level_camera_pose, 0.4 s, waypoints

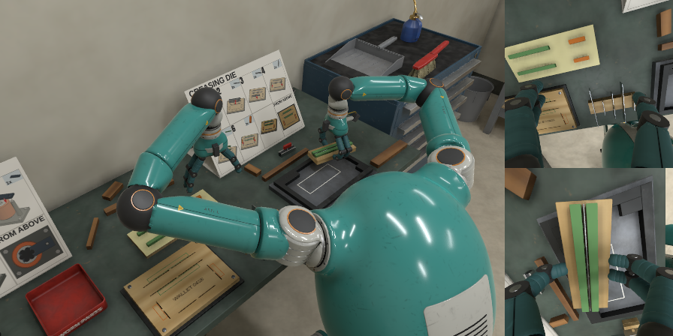R 253 847 1048, 1 100 0, 46 0 -89, 50, tips 0 -35 134, 12 32 131, -12 32 131. L -109 754 828, 0 100 0, 89 0 46, 126, tips 0 75 145, 12 -74 147, -12 -74 147. Base. Camera 921, 0 66 75, 100 1 0
R563712512501600500546500411050t500500500i500500500m500500500 L473688457500600500589500546126t500500500i500500500m500500500 B500500500

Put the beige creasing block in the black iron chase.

R553716498500600500568500426035t500516494i500490498m500490498
